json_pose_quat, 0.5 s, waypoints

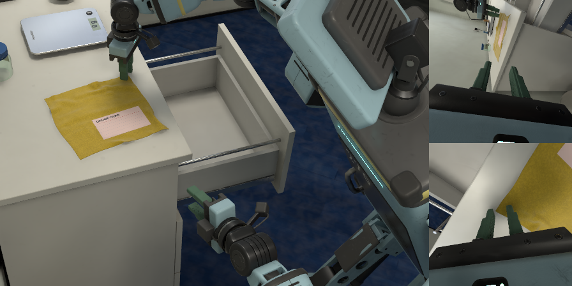R 413 -690 839, 1 0 -100, 61 79 0, 24. L 418 -172 899, 21 -95 -21, -4 20 -98, 36. Camera 813 730 2064, -30 -64 -71, -93 37 6
{"right": {"position": [0.413, -0.690, 0.839], "rotation": [0.003, 0.322, 0.947, 0.001], "gripper": 0.024}, "left": {"position": [0.418, -0.172, 0.899], "rotation": [0.070, -0.084, 0.773, -0.625], "gripper": 0.036}}

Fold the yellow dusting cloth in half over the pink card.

{"right": {"position": [0.414, -0.688, 0.831], "rotation": [0.005, 0.320, 0.948, 0.000], "gripper": 0.014}, "left": {"position": [0.418, -0.172, 0.898], "rotation": [0.070, -0.085, 0.773, -0.625]}}
